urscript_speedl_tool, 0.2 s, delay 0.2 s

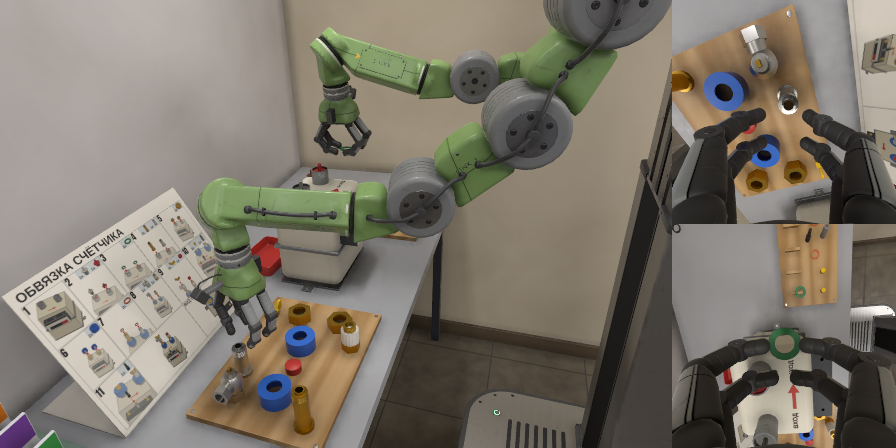R -9 403 1144, 5 98 17, 91 2 -41, 28, tips 18 -21 131, 18 23 132, -18 14 128, -18 -14 128. L -201 570 696, 0 100 0, -76 0 65, 40, tips 18 28 146, 18 -28 147, -18 -28 146, -18 28 146. Base. Camera 1370, -3 46 89, 100 7 0

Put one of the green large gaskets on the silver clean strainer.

speedl(in_tool([-0.217, -0.050, -0.077, 0.03, 0.17, 0.01]), a=5) # right
rq_move(229) # right
set_thumb([0.000, 0.000, 0.000]) # right
set_index([0.000, -0.001, -0.005]) # right
set_middle([0.000, 0.000, 0.000]) # right
set_ring([0.000, 0.000, 0.000]) # right
speedl(in_tool([0.000, 0.000, 0.000, 0.00, 0.00, 0.00]), a=5) # left
rq_move(174) # left
set_thumb([0.000, 0.000, 0.000]) # left
set_index([0.000, 0.000, 0.000]) # left
set_middle([0.000, 0.000, 0.000]) # left
set_ring([0.000, 0.000, 0.000]) # left
set_base([0.000, 0.000, 0.00])
